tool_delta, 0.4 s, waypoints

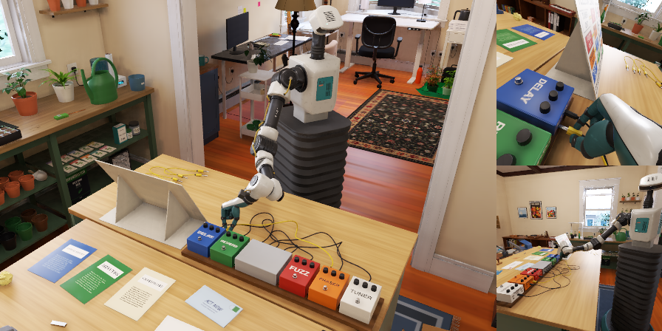R -78 1001 1334, -15 94 -31, -85 3 52, 1, tips 15 35 124, 16 57 126, 7 45 63, -10 43 56, -22 42 51. Base. Camera 1051, 0 48 88, 100 0 0

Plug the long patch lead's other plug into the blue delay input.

R508500503500500500499t502519493i504481492m500500500r500500501l501500499 B500500500
